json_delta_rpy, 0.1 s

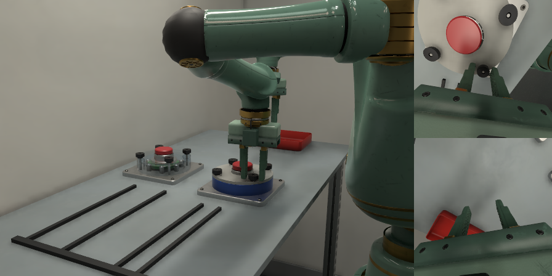R 432 -214 947, 0 0 -100, 64 77 0, 50. L 346 98 881, 0 0 -100, -99 -13 0, 31. Base. Camera 5 981 1195, 45 -86 -24, -89 -46 0

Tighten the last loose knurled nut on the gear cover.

{"left": {"position": {"x": 0.6, "y": 0.0, "z": 0.8}, "rotation": {"roll": 0.0, "pitch": 0.0, "yaw": 11.5}}}
